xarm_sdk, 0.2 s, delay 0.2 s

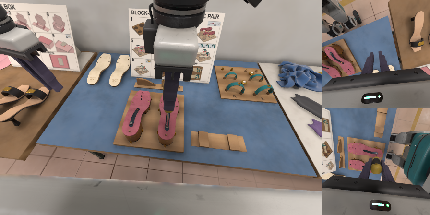R 331 -8 235, 1 1 -100, -100 6 0, 33. L 410 360 180, 0 0 -100, 26 97 0, 19. Head 3 55. Camera 142 4 466, 57 3 -82, 5 -100 0
right.set_servo_cartesian([330.6, -7.5, 234.9, -179.7, 0.6, -93.2])
right.set_gripper_position(216)
left.set_servo_cartesian([409.8, 359.8, 180.4, 179.7, 0.0, 164.9])
left.set_gripper_position(126)
head.move(2.8, 54.9)

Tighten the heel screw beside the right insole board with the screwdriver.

right.set_servo_cartesian([331.1, -7.6, 237.2, -180.0, 0.3, -90.4])
right.set_gripper_position(1)
left.set_servo_cartesian([410.0, 359.8, 180.5, 179.7, 0.0, 164.9])
